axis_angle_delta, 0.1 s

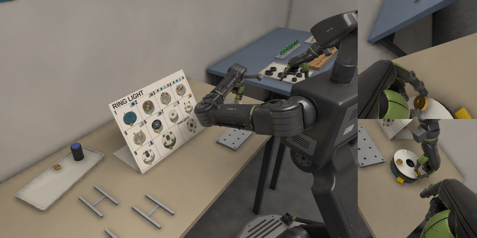R 328 -230 1040, 0 2 -100, 71 71 1, 72, tips 15 -12 123, 15 105 124, 7 44 75, -10 40 67, -21 39 59. L 510 -62 909, 0 0 -100, -69 72 0, 3, tips 4 -33 125, 26 -59 125, 7 -45 72, -10 -41 65, -22 -40 58. Base. Camera -370 865 1614, 70 -45 -55, -55 -84 -2

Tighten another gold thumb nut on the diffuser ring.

right position: 0.0 0.0 0.0; rotation: -0.99 0.11 -0.03 0.1; gripper: 7.2; thumb: 0.1 0.0 0.0; index: 0.0 0.0 0.1; middle: 0.0 0.0 0.0; ring: 0.0 0.0 0.0; little: 0.0 0.0 0.0
left position: 0.1 0.0 0.0; gripper: 0.1; thumb: -0.4 -0.2 0.0; index: 0.4 -0.1 0.0; middle: 0.0 0.0 0.0; ring: 0.0 0.0 0.0; little: 0.0 0.0 0.0
base: 0.0 0.0 0.0
